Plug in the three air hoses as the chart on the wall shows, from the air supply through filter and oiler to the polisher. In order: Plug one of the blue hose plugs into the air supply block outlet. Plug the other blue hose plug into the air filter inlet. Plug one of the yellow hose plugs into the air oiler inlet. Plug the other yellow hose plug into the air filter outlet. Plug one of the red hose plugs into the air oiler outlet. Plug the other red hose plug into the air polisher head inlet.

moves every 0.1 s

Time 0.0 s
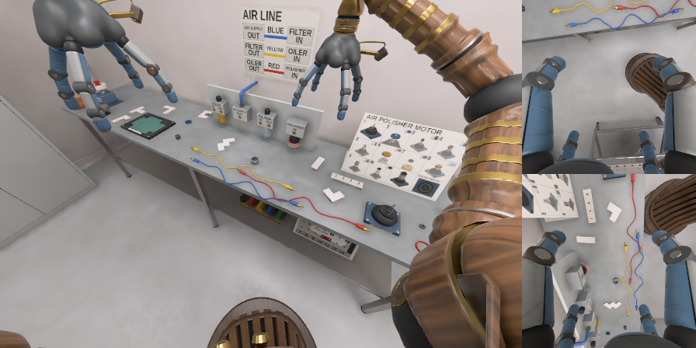C548 R560564403499600499401499485196t500390679i609500679m500609679r391500679e628540337 L422545357500600501599500515195t500610679i610500679m500390679r390500679e356522291

R500499498 L500499498t500499500i499500500m500501500r501500500
L492501498503498500500t500498500e495495488
R500499499 L480504497508495499500t500491503i486500504m500514504r514500504e485488465
L466506493514492499500t500498500i497500500m500502500r503500500e474496448
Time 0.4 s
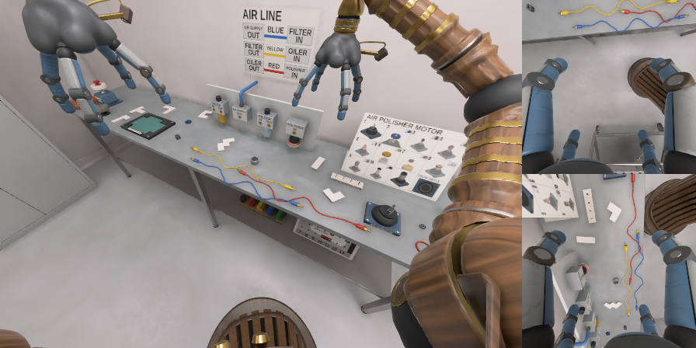C548 R560565403499600499401499485196t500390679i609500679m500609679r391500679e628540337 L416546356501600508598498520188t500605680i603500681m500397681r397500681e352519283

L453508490520489499500t500494499i494500499m500506499r506500499e466515441
L445511491523488498500t500493498i494500498m500506498r506500498e463532437
L441513492524487497500t500491499i491500499m500509499r509500499
L441514493525486498500t500491500i489500500m500511500r511500500
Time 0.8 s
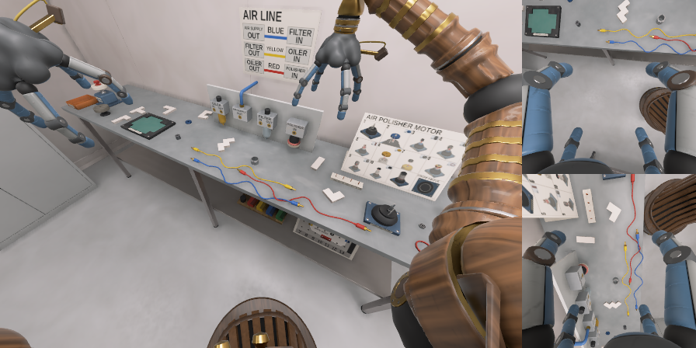C547 R560564403499600499401499485196t500390679i609500679m500609679r391500679e629540338 L393551355499591542592485536172t500596679i595500679m500405679r405500679e337530256

L443514493525486499500t500492500i489500500m500511500r511500500
L445513492525486499500t500493500i489500500m500511500r511500500e484557440
L445513492525486499500t500494500i489500500m500511500r511500500e491560442
L446513493525486499500t500494500i489500500m500511500r511500500e497566449
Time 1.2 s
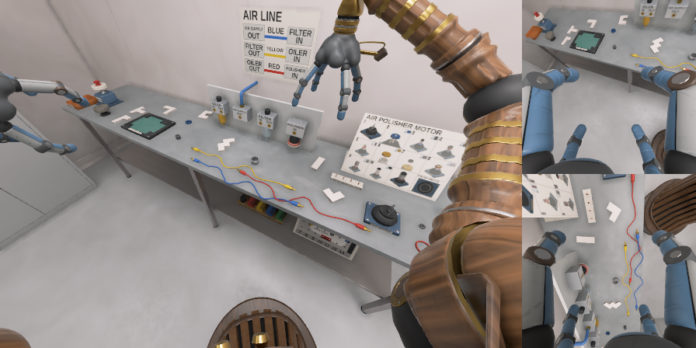C547 R560564403499600499401499485196t500390679i609500679m500609679r391500679e628540338 L370555354490573568584470545152t500588679i583500679m500416679r417500679e330555229

L446514494524487499500t500493500i489500500m500511500r511500500e503572457
L448515495523487499500t500492500i488500500m500511500r511500500e509573466
L450515496522487499500t500491500i488500500m500512500r512500500e514575474
L453513496522488499500t500491500i488500500m500512500r512500500e519575480
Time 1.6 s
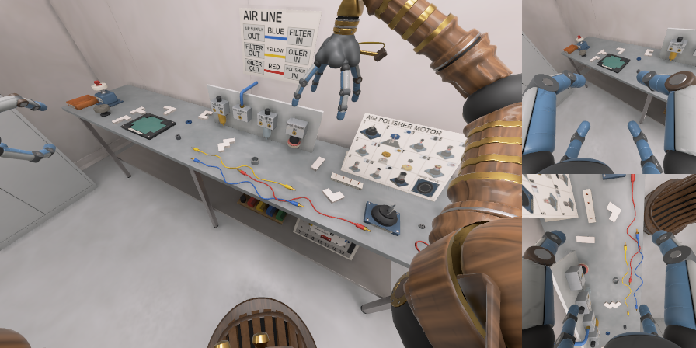C547 R560564403500600499401499485196t500390679i609500679m500609679r391500679e628540338 L346561353476546586574451547129t500579679i570500679m500430679r430500679e333587212

L454513496522488499500t500491500i488500500m500512500r512500500e524575487
L455513496521488499500t500490500i488500500m500512500r512500500e528574495
L460512497519489499500t500488500i488500500m500512500r512500500e528565503
L466510497516490500500t500488500i487500500m500513500r513500500
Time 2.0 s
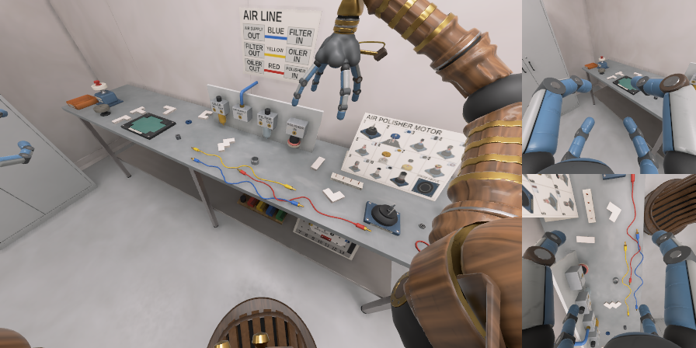C547 R560564403500600499401499485196t500390679i609500679m500609679r391500679e628539338 L324565352461517590564434540098t500564679i554500679m500446679r446500679e344617208

L475508498512492500500t500488500i487500500m500513500r513500500e525549517
L483506499508495500500t500488500i487500500m500513500r513500500e522541522
L492504500504497500500t500488500i489500500m500512500r511500500
Lt500488500i494500500m500506500r506500500
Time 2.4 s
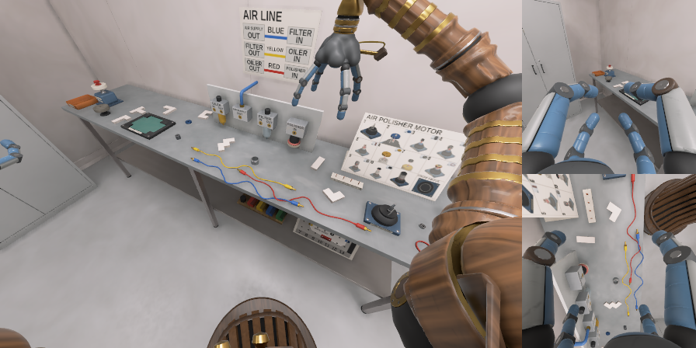C547 R560564403500600499401499485196t500390679i609500679m500609679r391500679e628540338 L317567351455508589561430537068t500549679i539500679m500461679r461500679e353633213

Lt500488500i496500499m500504499r504500499
Lt500498499i495500498m500505498r505500498
L501499500t500491496i482500493m500518493r518500493
Lt500496500i500500501m500501500r501500500
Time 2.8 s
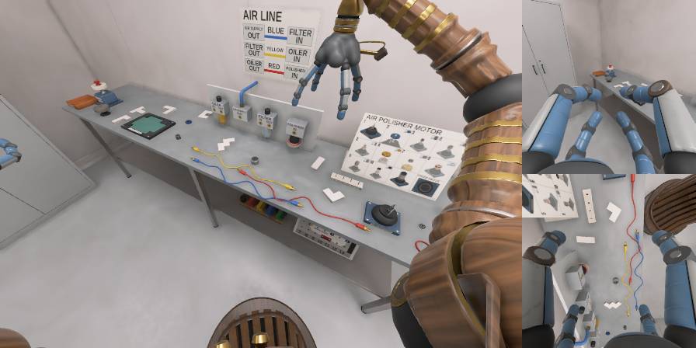C547 R560564403500600499401499485196t500390679i609500679m500609679r391500679e628539338 L317567352455508589561430538048t500539677i529500676m500471676r471500676e353633214

Lt500493498i493500497m500507497r507500497e502505507
L501498499t500504502i509500503m500491503r491500503e507513516
Lt500500502i506500502e511519524
Lt500494499i494500498m500506498r506500498e513521526
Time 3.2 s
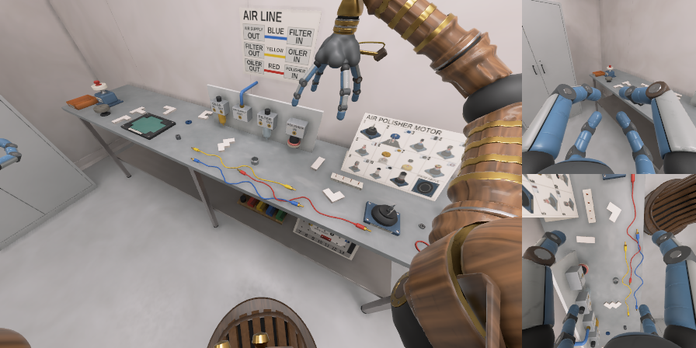C547 R560564403500600499401499485196t500390679i609500679m500609679r391500679e628540338 L317567352455508589561430537052t500539678i534500678m500466677r467500677e356638219

Lt500484493i479500490m500521490r521500490e513520527
Lt500501500i503500501m500497501r497500501e513518527
Lt500506503e513517527
Le513515527
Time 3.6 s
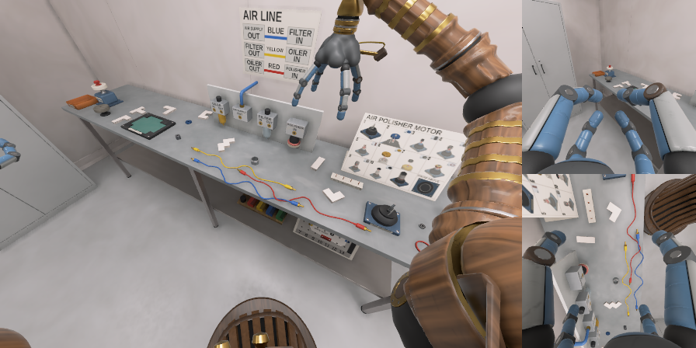C547 R560564403500600499401499485196t500390679i609500679m500609679r391500679e628540338 L317567352455508589561430537048t500535678i533500678m500467677r467500677e362646230

Lr493500503e514514526
Lm500498501e513512525
Le513511524
Le513510524
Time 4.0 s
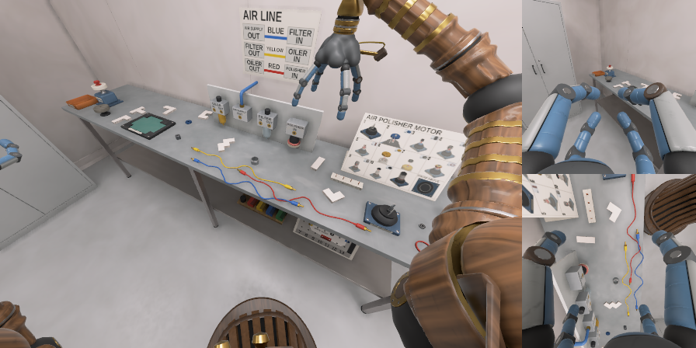C547 R560564403500600499401499485196t500390679i609500679m500609679r391500679e628540338 L317567352455508589561430537053t500536679i536500679m500464679r463500679e367651240

Le513509524
Le513508524
Le512507523
Le511506520
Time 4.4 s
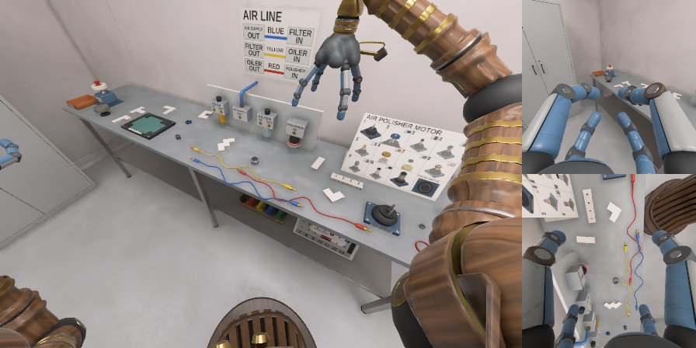C547 R560564403500600499401499485196t500390679i609500679m500609679r391500679e628540338 L317567352455508589561430537053t500536679i536500679m500464679r463500679e373654250

hold
hold
L500499498
hold
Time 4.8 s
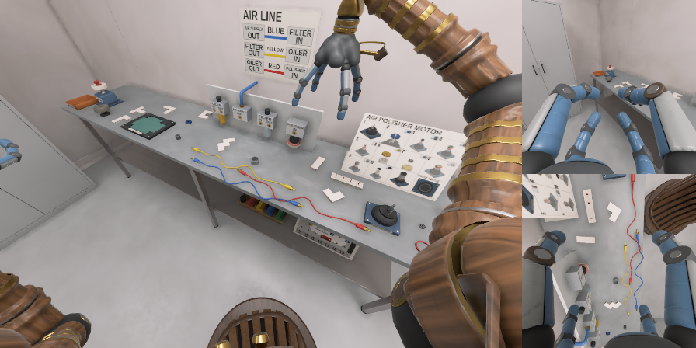C547 R560564403500600499401499485196t500390679i609500679m500609679r391500679e628540338 L316567351455508589561430538053t500536679i536500679m500464679r463500679e374655252

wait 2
Ri505500498r495500498
Ri515500494r485500494 L501499499
Ri526500487r474500487
Ri530500482r470500482
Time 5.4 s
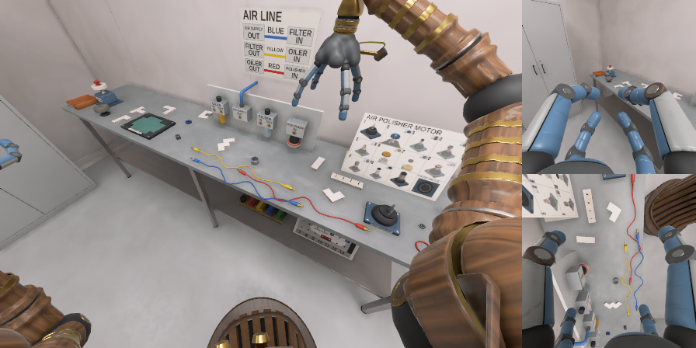C547 R560564403500600499401499485196t500390679i623500673m500609679r377500673e628540338 L317567352455508589561430538053t500536679i536500679m500464679r463500679e374655252

Ri522500484r478500484
Ri511500491r489500491
Ri504500496r496500496
Ri503500497r497500497
hold
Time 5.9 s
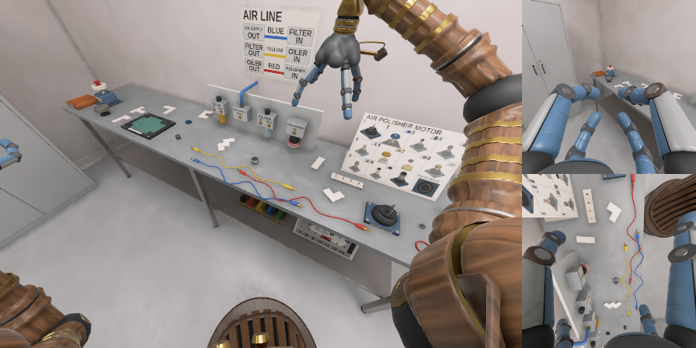C547 R560564403500600499401499485196t500390679i641500662m500609679r359500662e628540338 L317567352455508589561430538053t500536679i536500679m500464679r463500679e374655252

Ri503500497r497500497 B501503498
Ri503500497r497500497 B503509493
Ri503500497r497500497 B506516487
Ri506500494r494500494 B508524482
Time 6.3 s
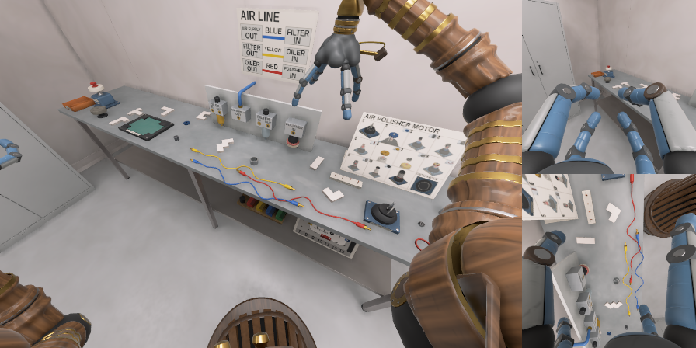C547 R559564403499600499401499485196t500390679i639500664m500609679r361500664e627540338 L316567352455508589561431538053t500536679i536500679m500464679r463500679e373655253

B511531477
B514537472
B516543468
B517549464
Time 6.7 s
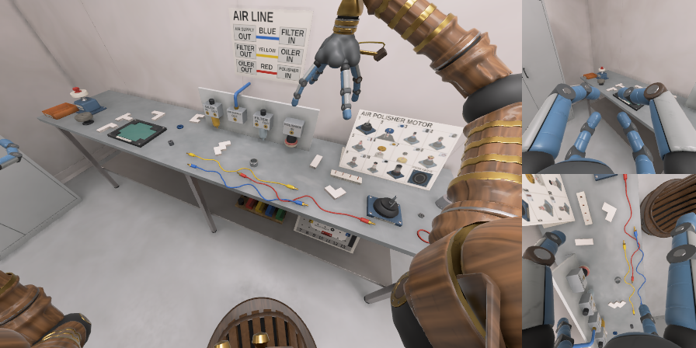C547 R559564403499600499401499485196t500390679i640500663m500609679r360500663e628540338 L316567352455508589561431538053t500536679i536500679m500464679r463500679e374655253

B519553459
B522557456
B523560454
B524563452
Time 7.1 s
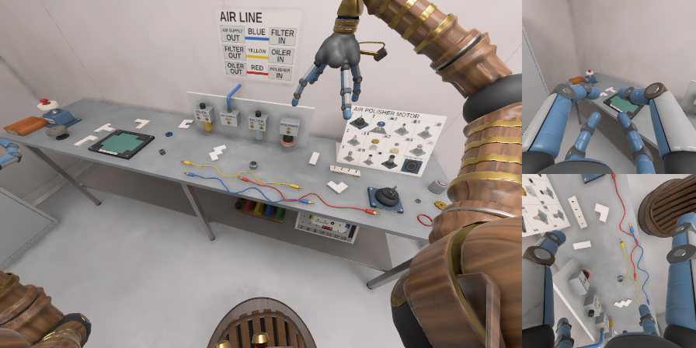C547 R559564403499600499401499485196t500390679i640500663m500609679r360500663e628540338 L316567352455508589561430538053t500536679i536500679m500464679r463500679e374655253

B525565450
B525566450
B525565450
B525565450
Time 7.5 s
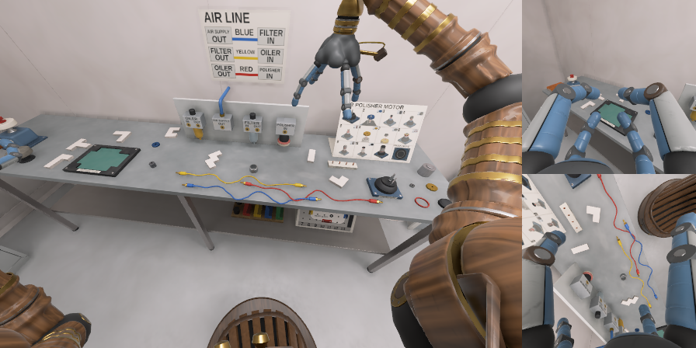C547 R560564403500600499401499485196t500390679i640500663m500609679r360500663e629540338 L317567352455508589561430538053t500536679i536500679m500464679r463500679e374655253

B524563451
B523561453
B522558456
B520554459
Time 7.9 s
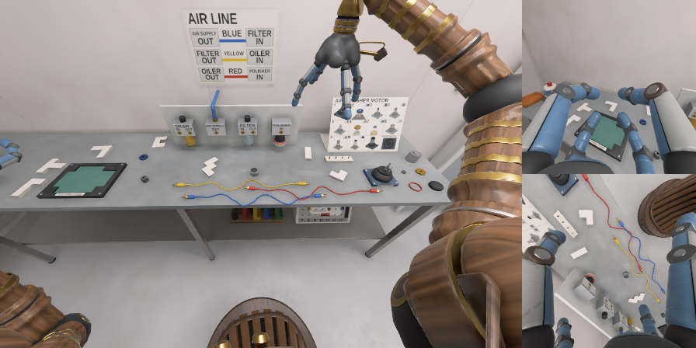C547 R560564403500600499401499485196t500390679i640500663m500609679r360500663e627540337 L317567352455508589561430538053t500536679i536500679m500464679r463500679e371655255

B518549462
B516544466
B514538471
B512531476
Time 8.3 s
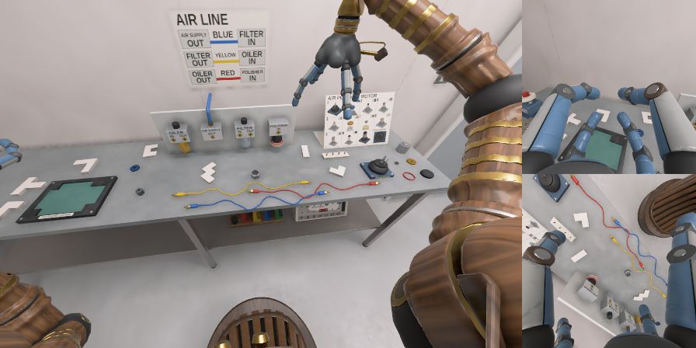C547 R560564403500600499401500485196t500390679i640500663m500609679r360500663e629540338 L317567352455508589561430538053t500536679i536500679m500464679r463500679e375655252

B509525481
B506518487
B503510492
L502498498501500500500
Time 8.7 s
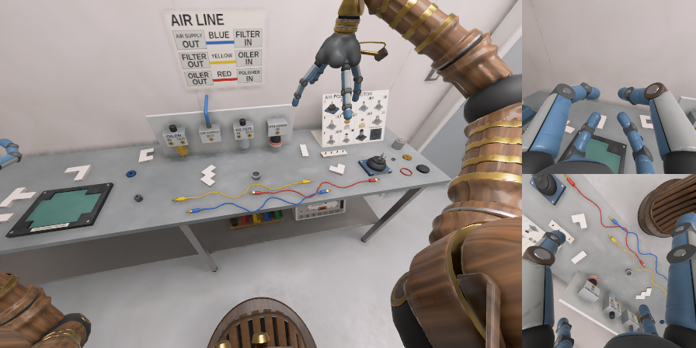C547 R560564403500600499401500485196t500390679i640500663m500609679r360500663e629540338 L317567351455508589561430538053t500536679i536500679m500464679r463500679e375655252

hold
hold
hold
hold
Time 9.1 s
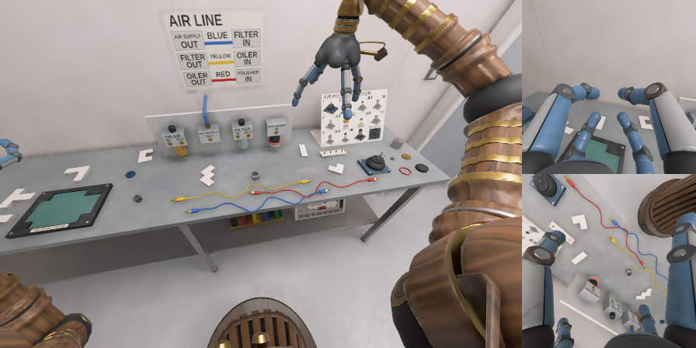C547 R560564403499600499401499485196t500390679i640500663m500609679r360500663e628540338 L316567352455507589561430537053t500536679i536500679m500464679r463500679e374655252

hold
hold
hold
R490504495500496500500t500501500m500499500e497490499 L512505501500504500500
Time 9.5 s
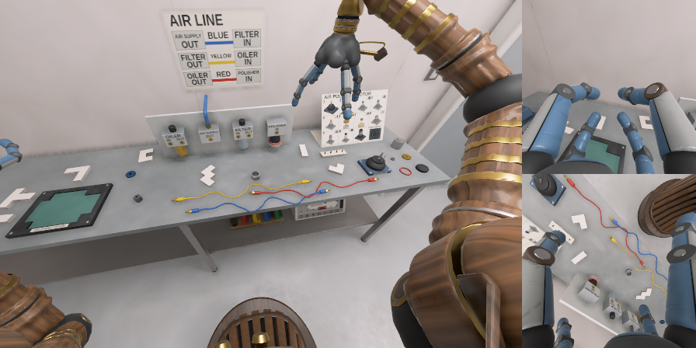C547 R560564403500600499401499485196t500390679i640500663m500609679r360500663e628540338 L317567352455508589561430537053t500536679i536500679m500464679r463500679e374655252

R477509490500492500500t500503501i506500495m500496501r494500495e495478496 L524513504501509500500
R464513485500488500500t500514503i503500497m500481505r497500497e490475498 L535521507501513500500
R454517482500485501500t500505500i505500495m500496500r495500495e484487507 L543525509501517500500
R448520481500483501500t500507499m500495499e479501516 L547528510501519501500
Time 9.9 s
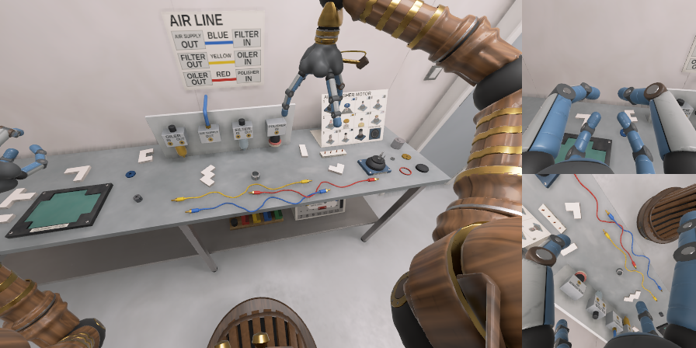C547 R544570398500600499405500469178t500400681i643500660m500598682r357500660e624531338 L332575355472507596567430525053t500536679i536500679m500464679r463500679e383662250

R446521481500483501500t500505498m500497497e474510522 L547528511501519501500
R446521481500482501500t500507499m500493498e472513523 L542524510501516500500
R447521480500482501500t500508500m500491499e469513523 L536519508501514500500
R448520480500482501500t500508500m500490500e466512522 L527514505501511500500
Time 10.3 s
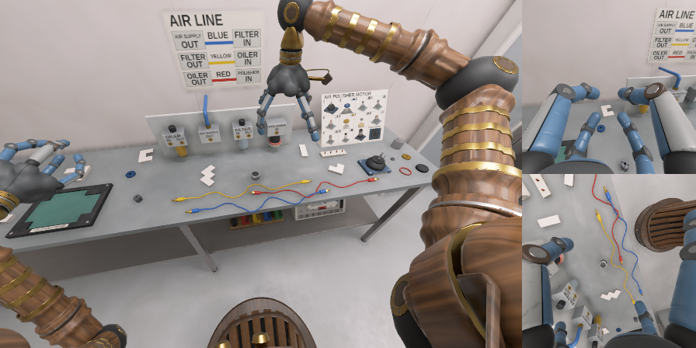C547 R520580390501600499417500444166t500407679i646500657m500592679r354500657e612535347 L351587359495505600571430507053t500536679i536500679m500464679r463500679e395669247

R447520480500483501500t500507500m500489500e464512521 L518509503500508500500
R447520480500483501500t500506500m500488500e462512520 L509504501
R448519481500482501500t500506500m500489500e460513519 L503501500
R448519481500482501500t500507500m500488500e458513517
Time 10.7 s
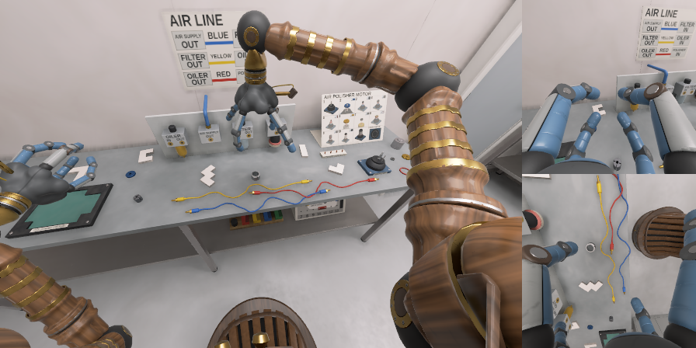C547 R496589382501600499435499424144t500415679i646500657m500579679r354500657e596539356 L356589361502505600572430502053t500536679i536500679m500464679r463500679e398670247

R448521480500483501500t500507500m500488500e456512515
R448521480501483501500t500508500m500488500e455512513
R448520480501483501500t500508500m500488500e454513511
R448520480500483501500t500508500m500488500e452515509
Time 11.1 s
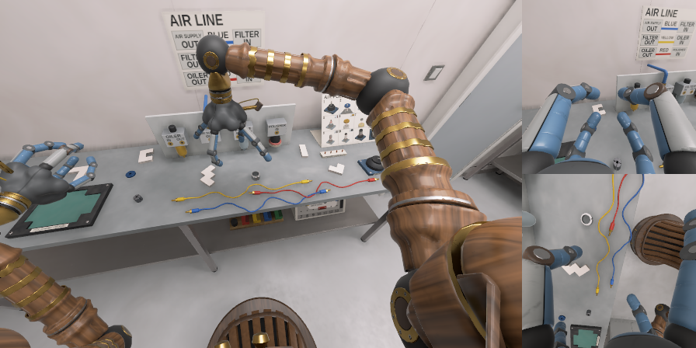C547 R473598374501600499458500409121t500425679i646500657m500565679r354500657e575544362 L356589361502505600572430502053t500536679i536500679m500464679r463500679e398669247

R449521480500482501500t500508500m500488500e452514506
R449521481501482501500t500511500m500488500e451513503
R449522481501483501500t500512500m500487499e451515501
R451526481500484501500t500512500m500487495e452517499
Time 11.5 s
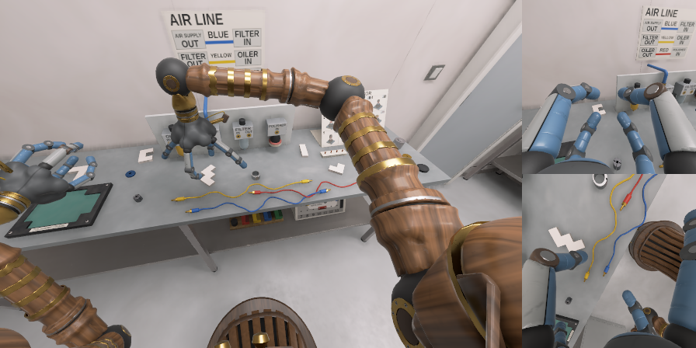C547 R449608365502600499484499401094t500437679i646500657m500551679r354500657e553549364 L356589361502505600572430502053t500536679i536500679m500464679r463500679e398669247

R453531482500485501500t500512500m500488490e455521497
R458536484501487502500t500513500m500489487e460524496
R463542485501488502500t500513496m500489489e465525495
R471546487501491501500t500513490m500489493e470525494
